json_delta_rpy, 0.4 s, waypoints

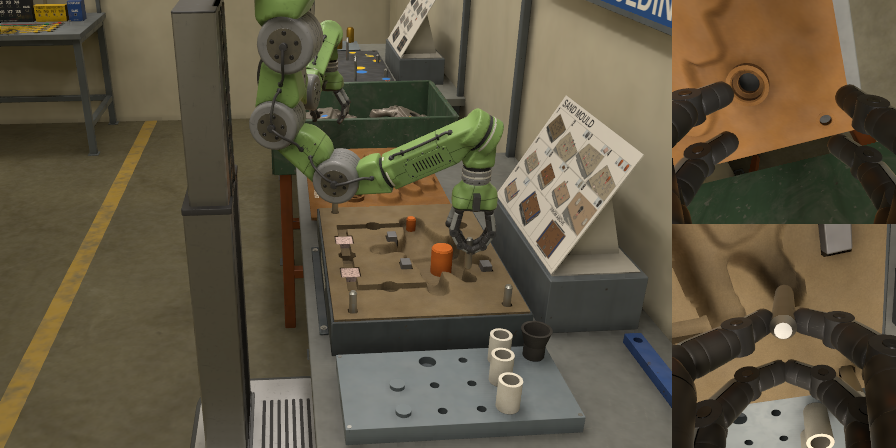R 451 -295 172, 0 -1 -100, 99 -16 0, 9, tips 18 -12 145, 18 12 145, -18 5 142, -18 -4 142. L 202 560 195, 0 0 -100, -95 32 0, 63, tips 18 39 147, 18 -39 147, -18 -39 147, -18 39 147. Base. Camera 66 -1657 891, 6 90 -43, 100 -7 0

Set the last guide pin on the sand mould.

{"right": {"position": {"x": 27.5, "y": 151.9, "z": 0.7}, "rotation": {"roll": 0.9, "pitch": 0.0, "yaw": 18.6}, "grip": 0.00, "thumb": {"thumb_x": 0.1, "thumb_y": 31.9, "thumb_z": -20.5}, "index": {"index_x": 0.0, "index_y": -43.3, "index_z": -32.7}, "middle": {"middle_x": 0.0, "middle_y": -37.0, "middle_z": -29.0}, "ring": {"ring_x": 0.0, "ring_y": 36.8, "ring_z": -28.9}}, "left": {"position": {"x": 0.1, "y": 0.4, "z": -0.2}, "rotation": {"roll": 0.0, "pitch": -0.1, "yaw": 0.0}, "thumb": {"thumb_x": 0.0, "thumb_y": -0.6, "thumb_z": 0.0}, "index": {"index_x": 0.0, "index_y": -0.3, "index_z": 0.0}, "middle": {"middle_x": 0.0, "middle_y": 0.1, "middle_z": 0.1}, "ring": {"ring_x": 0.0, "ring_y": 0.0, "ring_z": 0.1}}, "base": {"forward": 0.2, "left": 0.1, "turn_left": 0.0}}
